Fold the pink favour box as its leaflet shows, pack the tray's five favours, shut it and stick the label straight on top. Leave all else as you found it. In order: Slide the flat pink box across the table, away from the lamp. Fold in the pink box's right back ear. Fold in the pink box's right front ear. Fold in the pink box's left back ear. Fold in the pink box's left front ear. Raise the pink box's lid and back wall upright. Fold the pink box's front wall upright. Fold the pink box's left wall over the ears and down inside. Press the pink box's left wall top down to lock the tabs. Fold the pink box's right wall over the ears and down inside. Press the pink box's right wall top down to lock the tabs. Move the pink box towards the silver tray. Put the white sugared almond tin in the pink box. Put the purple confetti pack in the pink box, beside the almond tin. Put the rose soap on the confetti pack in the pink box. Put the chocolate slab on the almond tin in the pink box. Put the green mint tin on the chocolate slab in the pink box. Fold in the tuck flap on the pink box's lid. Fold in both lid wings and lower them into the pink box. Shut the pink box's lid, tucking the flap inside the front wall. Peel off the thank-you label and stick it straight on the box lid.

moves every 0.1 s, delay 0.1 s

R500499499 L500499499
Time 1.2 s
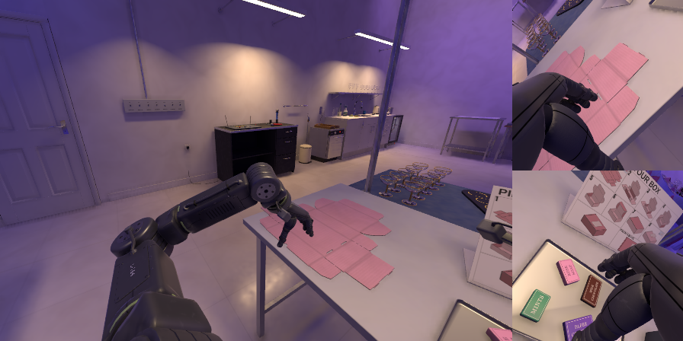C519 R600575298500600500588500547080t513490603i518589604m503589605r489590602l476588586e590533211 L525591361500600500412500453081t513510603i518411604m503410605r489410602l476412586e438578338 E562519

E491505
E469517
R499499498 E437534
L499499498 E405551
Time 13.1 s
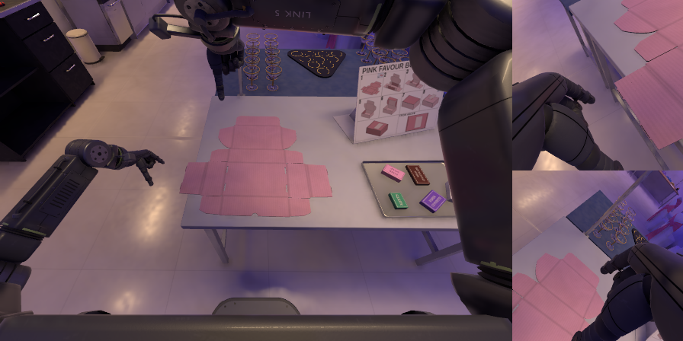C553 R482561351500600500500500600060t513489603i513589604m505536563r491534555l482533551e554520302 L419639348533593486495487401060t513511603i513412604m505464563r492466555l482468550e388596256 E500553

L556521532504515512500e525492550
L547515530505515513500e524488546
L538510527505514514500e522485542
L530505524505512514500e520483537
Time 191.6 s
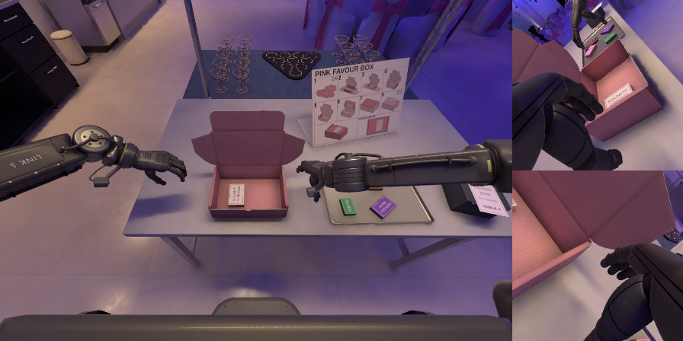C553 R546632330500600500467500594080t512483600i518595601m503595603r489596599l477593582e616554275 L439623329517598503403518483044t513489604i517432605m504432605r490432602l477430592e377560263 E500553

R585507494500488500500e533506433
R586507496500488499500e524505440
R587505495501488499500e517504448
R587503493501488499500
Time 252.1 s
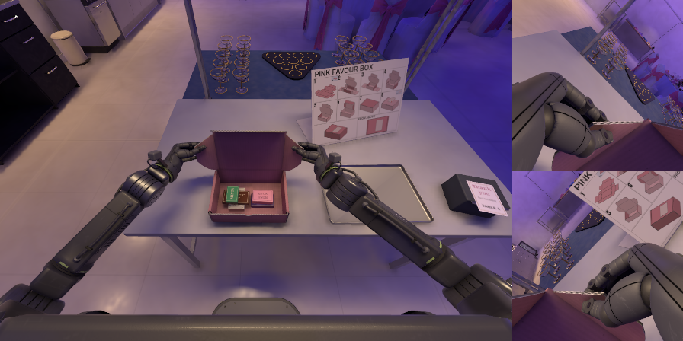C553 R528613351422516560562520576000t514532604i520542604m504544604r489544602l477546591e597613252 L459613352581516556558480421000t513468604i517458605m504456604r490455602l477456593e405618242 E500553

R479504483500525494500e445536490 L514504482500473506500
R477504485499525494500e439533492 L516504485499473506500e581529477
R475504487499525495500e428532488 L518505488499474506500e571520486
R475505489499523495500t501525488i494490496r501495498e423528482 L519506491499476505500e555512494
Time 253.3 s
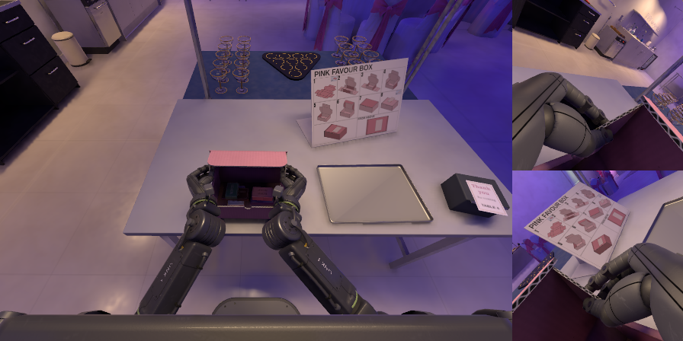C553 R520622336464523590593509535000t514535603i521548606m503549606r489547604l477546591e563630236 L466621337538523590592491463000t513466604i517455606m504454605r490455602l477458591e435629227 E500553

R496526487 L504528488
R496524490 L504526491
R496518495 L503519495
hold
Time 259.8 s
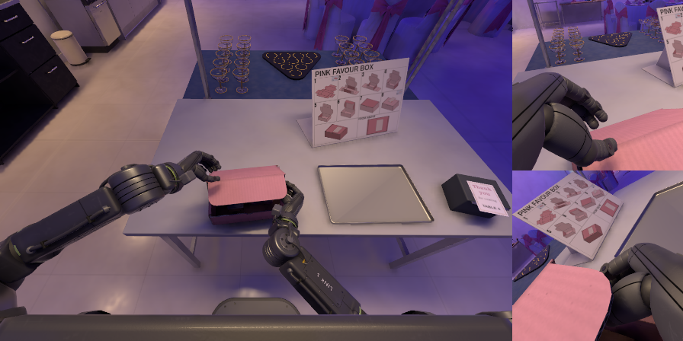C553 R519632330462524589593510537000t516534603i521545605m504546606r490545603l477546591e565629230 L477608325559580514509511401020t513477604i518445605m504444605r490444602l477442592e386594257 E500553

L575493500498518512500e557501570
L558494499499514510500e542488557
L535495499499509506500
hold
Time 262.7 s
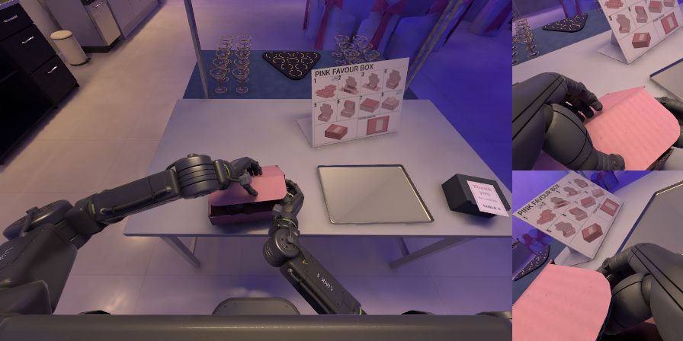C553 R519632330462524589592510537024t514522604i520559605m504558606r490559603l476559592e565629229 L499616322549587495487502401054t512494604i518428605m503427605r489427602l477426592e404596281 E500553

Rt499498500r500501500
hold
hold
Ri500499500
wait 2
R500497499 Lr501500500
R500494499 Lm500502500
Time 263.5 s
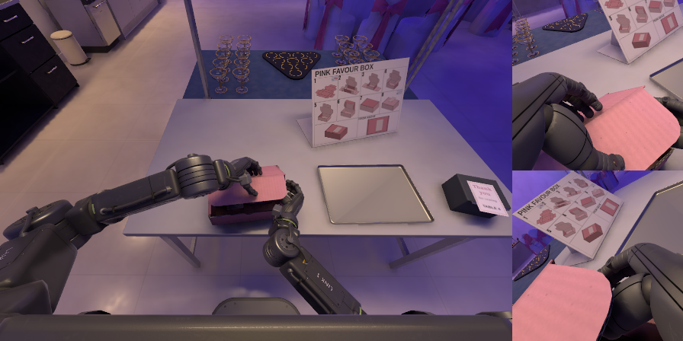C553 R519632330462524589592510537029t513519604i518560606m504561606r490561602l476562592e565629229 L499616322549587495487502401054t512494604i518428605m503427605r489427602l477426592e404596281 E500553

R501493495
R502494490e497499488
R504496483e496498477
R505497477e499497473
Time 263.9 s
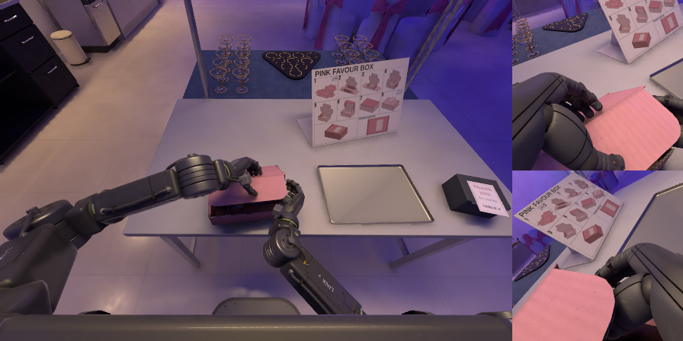C553 R520630328462524589592510537029t513519604i518560606m504561606r490561602l476562592e565629226 L499616322549587495487502401053t512494604i518428605m503428605r490427602l477426592e404596280 E500553

R507498472
R508500470 Lm501502500
R506500477
hold
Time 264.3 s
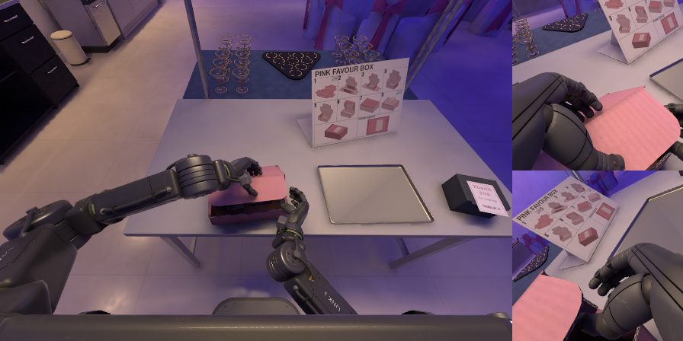C553 R522630320462524589592510537029t513519604i518560606m504561606r490561602l476562592e567627217 L499616322549587495487502401054t512494604i518428605m504427605r490427602l477426592e404596281 E500553

hold
hold
hold
R515499494t500494500i500505500m500505500r500505500l500506500 Lm499502500
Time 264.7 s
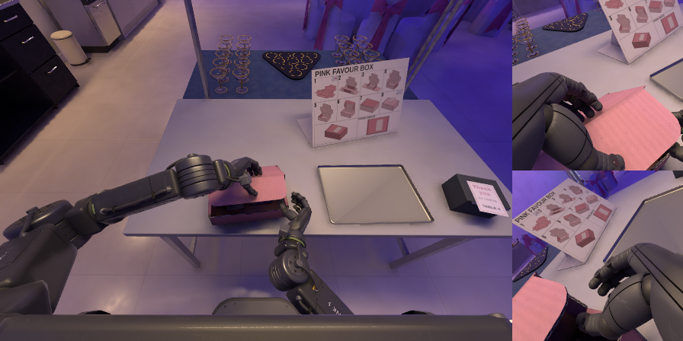C553 R522630318462524589592510537029t513519604i518560606m504561606r490561602l476562592e567627216 L499616322549587495487502401053t512494604i518428605m504428605r490427602l477426592e404596281 E500553

R530499490t500489500i500511500m500510500r500510500l501511500
R546497493t500484500i500516500m500515500r500512500l501512500e542485490
R553496501501498499500r500512500l501509499
R548495512503490493500
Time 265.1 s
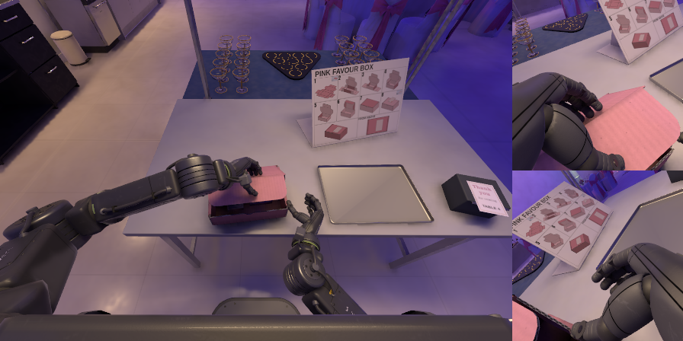C553 R532630316461524589592510537054t513506605i518573606m504573606r490572603l477574592e574624214 L499616322549587495487502401054t512494604i518428605m503428605r490427602l477426592e404596281 E500553

R538495519505482486500l500503499e558474512
R524496522506475480500e551474513
R514497521507471477500e539477511
R506498520507470476500e530481512
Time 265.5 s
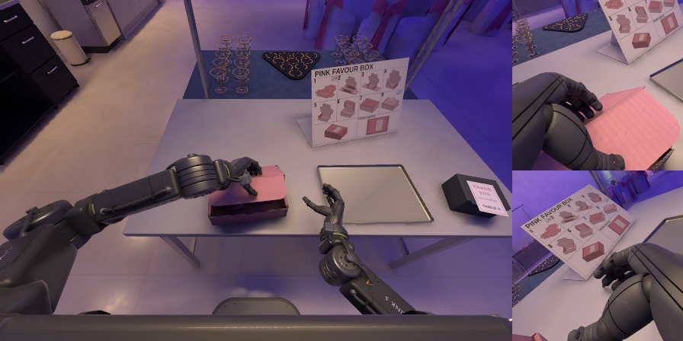C553 R544629323445528579580491559062t513502604i518577606m504577606r490577602l477578591e596615217 L499616322549587495487502401053t512494604i518428605m503428605r490427602l477426592e404596281 E500553

R502498519508469476500e527483516
R500499519508469476500
R500499520508469477500
R499499520507469476500
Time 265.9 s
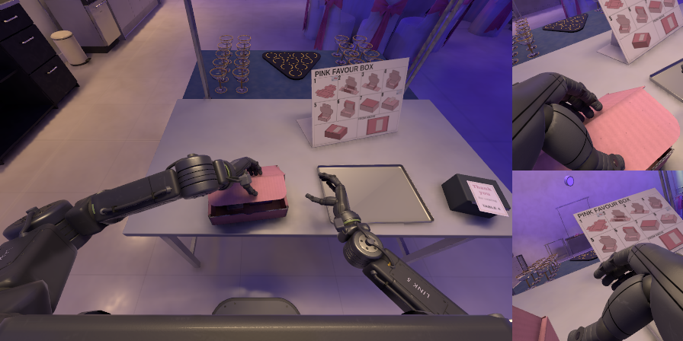C553 R543628328431537562554469578062t513502604i518577606m504577606r490577602l477578590e602610221 L499615322549587495487502401053t512494604i518428605m503428605r490427602l477426592e404596281 E500553

R498499521507469476500
R497499521507469476500
R497499521507469476500
R497498520508469476500e504491539
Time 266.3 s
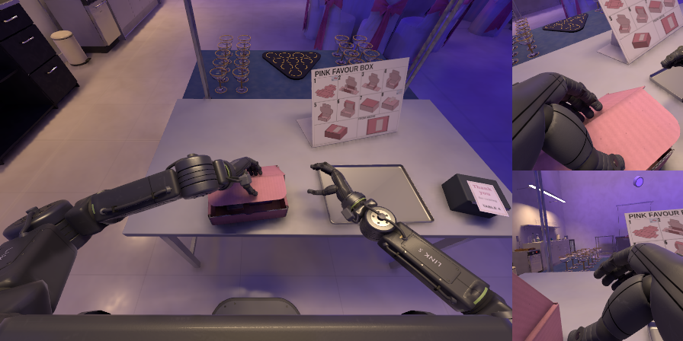C553 R542629336425554537508452587062t513502604i518577606m504577606r490577602l477578590e611603237 L499615322549587496487502401053t512494604i518428605m503428605r490427602l477426592e404596280 E500553

R498499520508469476500e499494540
R497499520508469476500e495495543
R496499520507469476500e493494547
R495498520507469476500
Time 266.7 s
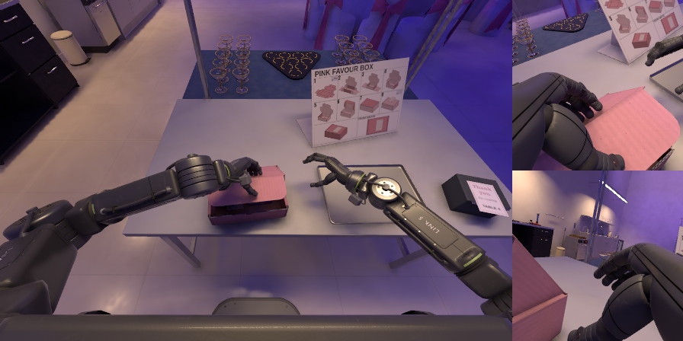C553 R541629342432571517464448577062t513502604i518577606m504577606r490577602l477578590e609602250 L499616322549587496487502401053t512494604i518428605m503428605r490427602l477426592e404596280 E500553

R495499519507469476500 Lm501502500
R495499519508470476500
R494499519508470476500
R493499519508469476500
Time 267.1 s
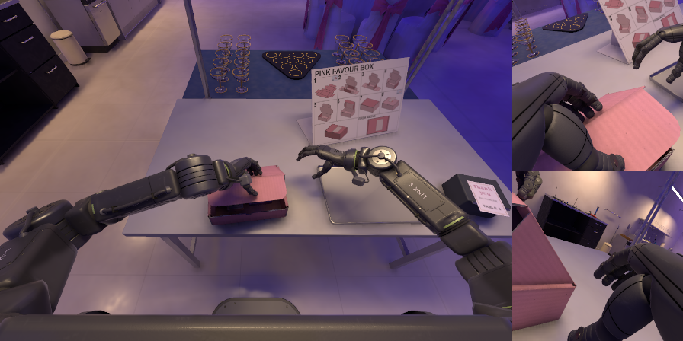C553 R540630348450587503428457554062t513502604i518577606m504577606r490577602l477578590e605598266 L499615322549587495487502401053t512494604i518428605m504428605r490427602l477426592e404596280 E500553

R491500518507469476500 Lm500501500
R488500518507469476500
R483500518507470476500
R472500519507472478500e461472550
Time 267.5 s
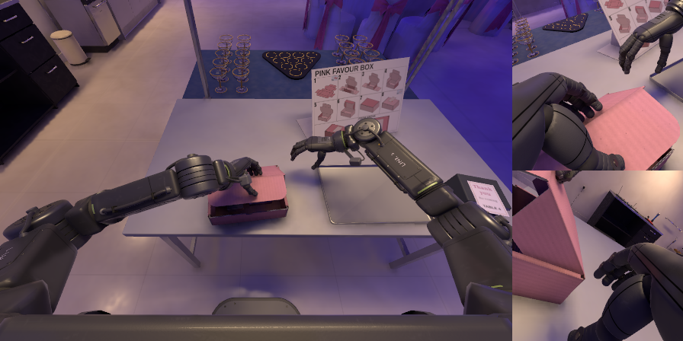C553 R537631354475597497405476521062t513502604i518577606m504577606r490577602l477578590e595593283 L499615322549587495487502401053t512494604i518428605m504428605r490427602l477426592e404596280 E500553

R460501518507476481500e457470548
R449502516505484487500e455477539 Lm499501500
R442504512503492492500
R438506509
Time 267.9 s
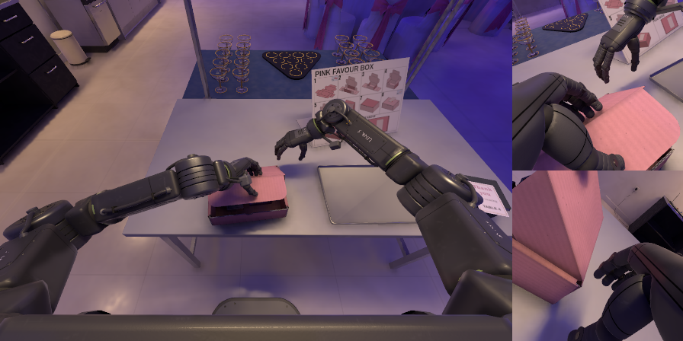C553 R526632359491600499400491499062t513502604i518577606m504577606r490577602l477578590e585586294 L499616322549587495487502401053t512494604i518428605m504428605r490427602l477426592e404596280 E500553

R439508507
R452516504
R468523502
R484529498
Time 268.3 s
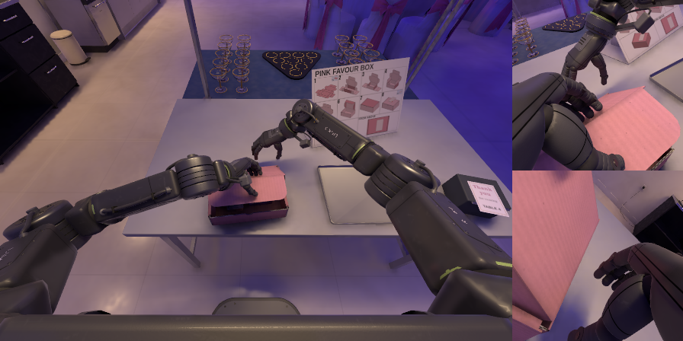C553 R507637362494600499400494498062t513502604i518577606m504577606r490577602l477578590e567586301 L500616322549587495487502401053t512494604i518428605m503428605r490427602l477426592e404596280 E500553

R493528496
R499521492
R501512490
R502505491
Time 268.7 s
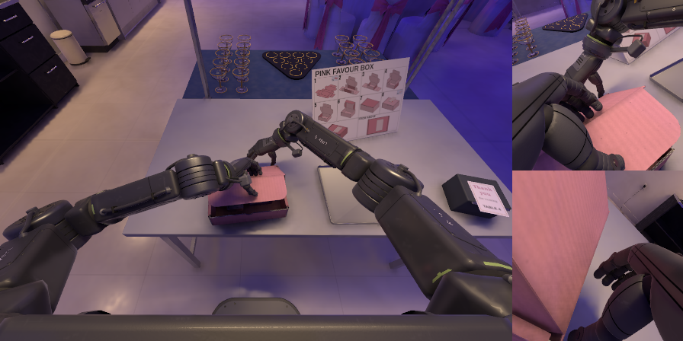C553 R505645361494600499400494498062t513502604i518577606m504577606r490577602l477578590e565589300 L499616322549587495487502401053t512494604i518428605m503428605r490427602l477426592e404596280 E500553

hold
hold
Lm501502500
hold
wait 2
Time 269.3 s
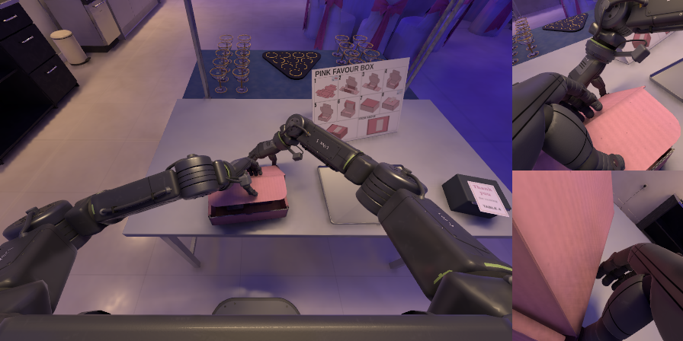C553 R505645359493600499400493498062t513502604i518577606m504577606r490577602l477578590e566590299 L499616322549587495487502401053t512494604i518428605m504428605r490427602l477426592e404596280 E500553

hold
R500498498
hold
Lm500501500
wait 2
L501501498505500501500
L501503497511501501500m499501500
L501505496515501502500
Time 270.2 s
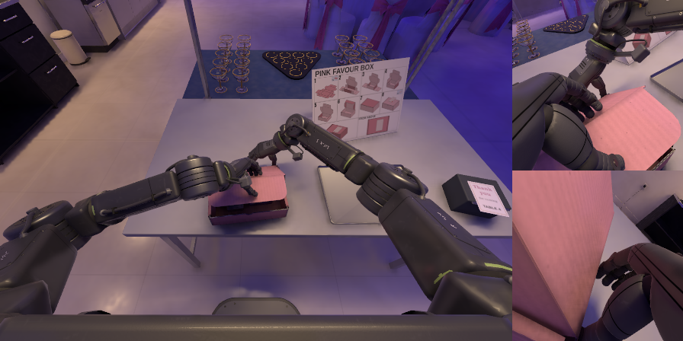C553 R505645359493600499400493498062t513502604i518577606m504577606r490577602l477578590e567590299 L500616322549587498487505401053t512494604i518428605m504428605r490427602l477426592e404596280 E500553

L501506496517501502500
L501508496518500502500m500501500
R501499499 L500510497518500502500
L500512498519500502500
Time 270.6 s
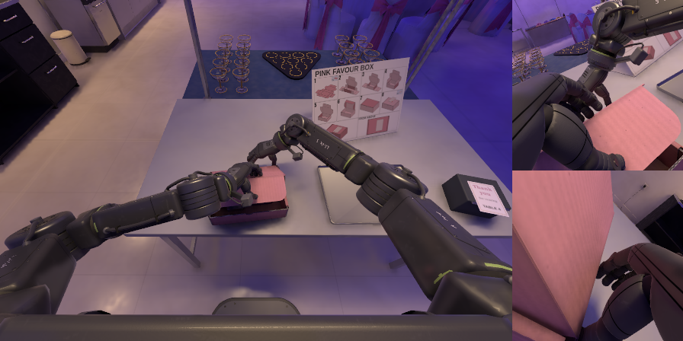C553 R505645359493600499400493498062t513502604i518577606m504577606r490577602l477578590e567590299 L499618321547587514486523404053t513494604i518428605m503428605r490427602l477426592e403599276 E500553

L501514499519500502500t499500501
Rt500499500 L501516500518500502500
L501517501516500502500
L501518503513500501500t499499500m500499500
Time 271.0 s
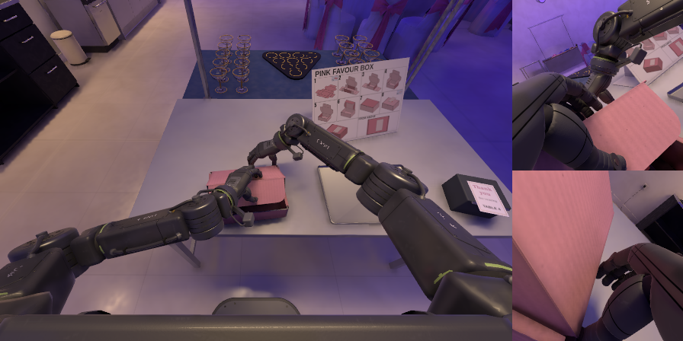C553 R505645359493600499400493498063t512501604i518577606m504577606r490577602l477578590e567590299 L499623322545583533485543411054t513495605i518428605m503429605r490427602l477426592e403605269 E500553

L501517503510500501500t499497500i500502500m500501500r499505500l500504500e502508491
L501512503t500492500i500504500m500502500r499507500l500506500
Lt500493500
L501503501502500500500t500493500m500503500r500501500
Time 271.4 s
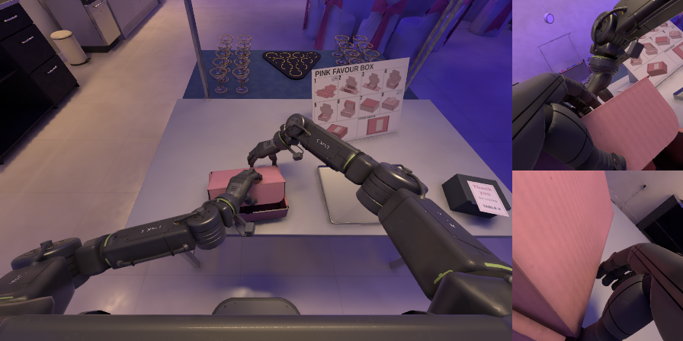C553 R505645360493600500400493498063t512501604i518577606m504577606r490577602l477578590e567590299 L500627324544580540485551415052t513494605i518430605m503429605r489432602l477432592e404607267 E500553

Lt500493500i500503500l500501500
Rt501500500 Lr500501500
Lt499494500i500502500r500501500l500501500
Lt499496500i499501500m500501500
Rt501501500 L501504499499500500500t499498500i499500500
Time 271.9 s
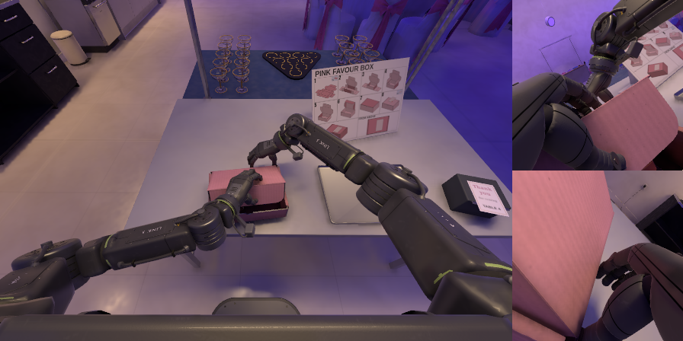C553 R505645360493600499400493498063t512501604i518577606m504577606r490577602l477578590e567590299 L500627324544580541484552416051t513494605i518430605m503430605r489432602l477433592e404607266 E500553

L501510496498500500500
L501514495494500500500t499499500
L500517496489500499500
L501515499485499500500
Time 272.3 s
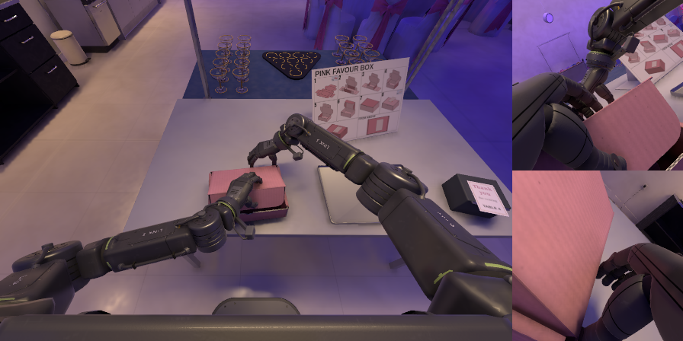C553 R505645360493600500400493498062t513502604i518577606m504577606r490577602l477578590e566590299 L500630322544582537485547413053t513496605i517430605m503430605r489432602l477433592e404608266 E500553

Rt501499500 L501509502482498502500t499495500
L503507502480498505500t500493500i500502500r500501500
Rt501499500 L503506502479498506500t500491500i500503500m500506500r500501500
L504507501479498507500
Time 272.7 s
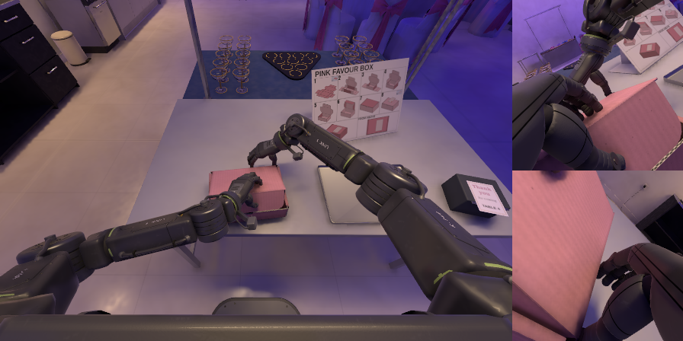C553 R505645360493600500400493498063t512502604i518577606m504577606r490577602l477578590e566590300 L500631323541588522485531406052t513492605i517430605m504425605r490426601l477433592e406606272 E500553

L504508501478498507500t500495499r499502501e513490524
L504510500478499506500t500499499i500502500r499502501e512490522
L504512500477499504500t499502500i500501500m499507501r499501501e511491519
L504515499476500502500t499504500
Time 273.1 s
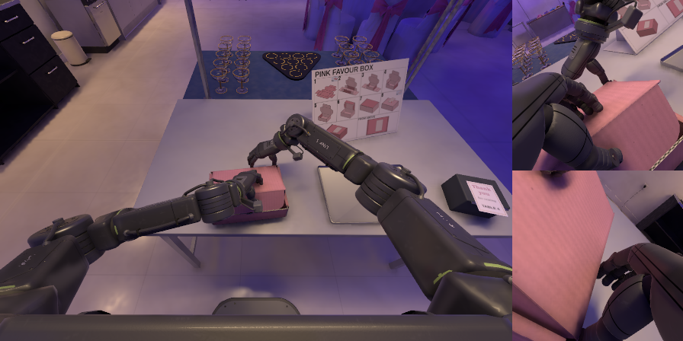C553 R505645360493600500400493498063t512501604i518577606m504577606r490577602l477578590e566590300 L501630324535593506486511402049t513488604i518430605m505424603r490424601l477433592e409602279 E500553

L503518499475500501500t499505500i500497500m498504502r499504501l500493500
L503521498477501500500m498505503r498505501
L503524497481501499500i499497501m498505504r498507502
R501501501t503500501 L501501501500500500500i500499500m498506504
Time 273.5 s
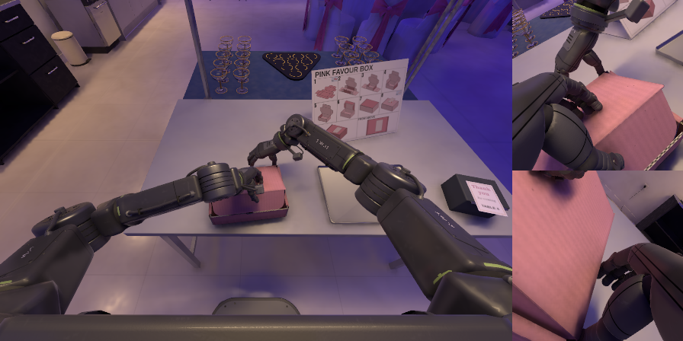C553 R505645360493600500400493498063t511501604i518577606m504577606r490577602l477578590e566590301 L501629325535593492487497401054t512493604i518428605m506425602r491423600l477426592e411600283 E500553

Lm497506505r498507503
L502502499501500500500i500501500m497505505r497508502
Rt502501500 L501502498m497503503
hold
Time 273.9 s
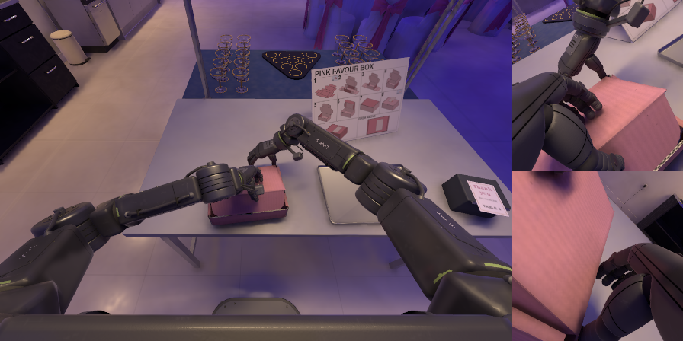C553 R505645359494600499400493498063t514501605i518577606m504577606r490577602l477578590e566590299 L500628324535594496487500401052t512493604i518427605m504430606r489430603l477426592e410600281 E500553

Rt501501499 Lm497501502
L500503498m498501501r500501500
L500503498
Rt500499500 L500502498m498500500r500500499
